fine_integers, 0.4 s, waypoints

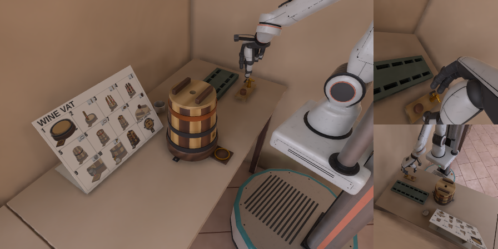R 479 -48 927, 0 1 -100, 72 -69 -1, 56, tips 21 28 177, 34 106 178, 9 106 178, -14 57 93, -31 56 84. Camera -69 865 1533, 53 -51 -68, -69 -72 0
47929,-4784,92719,-28786,-12310,7,5635,2147,2823,17668,3392,10596,17802,883,10578,17779,-1418,5700,9343,-3077,5583,8407

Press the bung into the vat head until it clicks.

48112,-6529,86874,-29089,-12027,-42,5200,2165,2975,17701,3345,10469,17854,981,10434,17784,-1418,5726,9376,-2961,5585,8431
